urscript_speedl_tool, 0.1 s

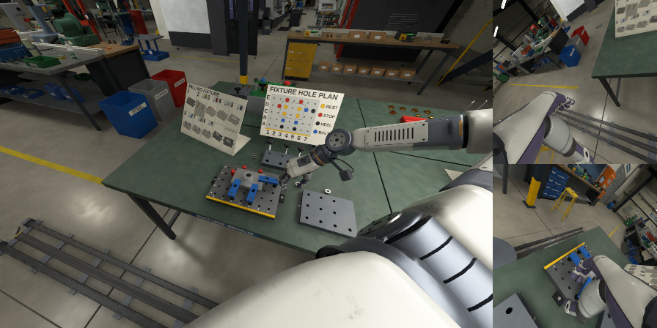R 169 499 361, -2 100 2, -100 -2 -4, 39, tips 15 20 124, 23 73 125, 6 74 125, -10 40 66, -21 40 59. L -580 280 24, 0 100 0, 47 0 -88, 96, tips 15 12 123, 21 -106 124, 4 -106 125, -13 -107 122, -28 -104 102. Base. Head -28 47. Camera 1497, 0 73 69, 100 0 0

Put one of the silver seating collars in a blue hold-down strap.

speedl(in_tool([0.000, 0.000, 0.000, 0.00, 0.00, 0.00]), a=5) # right
rq_move(152) # right
set_thumb([0.000, 0.000, 0.000]) # right
set_index([0.000, 0.000, 0.000]) # right
set_middle([0.000, 0.000, 0.000]) # right
set_ring([0.000, 0.000, 0.000]) # right
set_little([0.000, 0.000, 0.000]) # right
speedl(in_tool([0.000, 0.000, 0.000, 0.00, 0.00, 0.00]), a=5) # left
rq_move(0) # left
set_thumb([0.000, 0.000, 0.000]) # left
set_index([0.000, 0.000, 0.000]) # left
set_middle([0.000, 0.000, 0.000]) # left
set_ring([0.000, 0.000, 0.000]) # left
set_little([0.000, 0.000, 0.000]) # left
set_base([-0.122, -0.112, 0.19])
set_head([0.00, 0.00])
